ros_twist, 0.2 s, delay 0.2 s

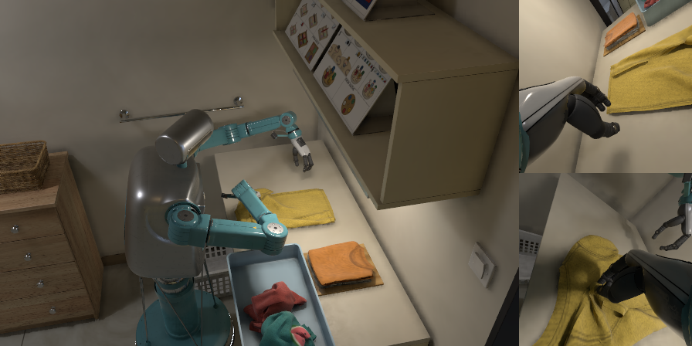R 373 94 36, 0 0 -100, 57 82 0, 0, tips 15 42 123, 21 56 125, 4 56 125. L 623 260 117, 0 0 -100, -51 86 0, 37, tips 15 -21 124, 21 -73 126, 4 -73 125. Base. Camera 183 -1419 1378, 12 79 -60, 99 -17 -3

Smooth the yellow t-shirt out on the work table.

right_twist: {linear: {x: 0.005, y: 0.016, z: 0.011}, angular: {x: 0.00, y: 0.00, z: 0.00}}
right_gripper: {position: 0.020}
right_thumb: {thumb_x: 0.000, thumb_y: -0.005, thumb_z: -0.002}
right_index: {index_x: 0.000, index_y: 0.006, index_z: 0.000}
right_middle: {middle_x: 0.000, middle_y: 0.012, middle_z: -0.001}
left_twist: {linear: {x: 0.000, y: 0.000, z: 0.000}, angular: {x: 0.00, y: 0.00, z: 0.00}}
left_gripper: {position: 0.037}
left_thumb: {thumb_x: 0.000, thumb_y: 0.000, thumb_z: 0.000}
left_index: {index_x: 0.000, index_y: 0.000, index_z: 0.000}
left_middle: {middle_x: 0.000, middle_y: 0.000, middle_z: 0.000}
cmd_vel: {linear: {x: 0.000, y: 0.000}, angular: {z: 0.00}}
